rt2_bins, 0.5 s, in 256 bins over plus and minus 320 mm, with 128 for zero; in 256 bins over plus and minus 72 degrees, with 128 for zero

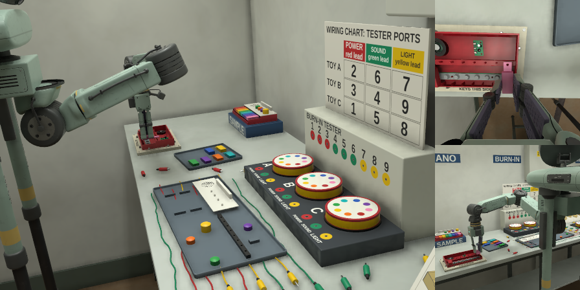R 505 342 72, 0 -1 -100, 2 -100 1, 21. Base. Camera 420 -1267 522, 20 93 -31, 97 -24 -9

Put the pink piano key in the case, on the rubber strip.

0 128 128 127 129 128 128 220 128 128 128
